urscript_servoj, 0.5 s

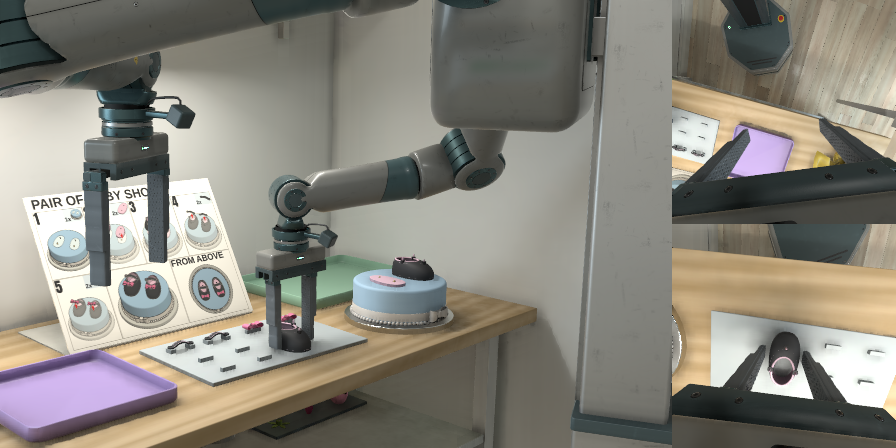R joints 17 43 -41 97 43 -83 61, 475 -356 25, -1 -1 -100, 45 89 -2, 67. L joints 73 36 -91 117 -107 87 -98, 504 137 265, 0 0 -100, 0 100 0, 128. Torso joints 944. Base. Camera -131 1167 549, 32 -93 -19, -94 -33 2
servoj([0.2961, 0.7582, -0.7226, 1.6856, 0.7589, -1.4492, 1.0642]) # right
rq_move(121) # right
servoj([1.2801, 0.6296, -1.5846, 2.0448, -1.8660, 1.5150, -1.7160]) # left
rq_move(0) # left
set_torso([0.944])
set_base([0.000, 0.000, 0.0000])

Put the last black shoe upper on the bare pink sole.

servoj([0.3035, 0.7721, -0.7137, 1.7244, 0.7734, -1.4816, 1.0797]) # right
rq_move(159) # right
set_base([0.000, 0.000, -0.0002])
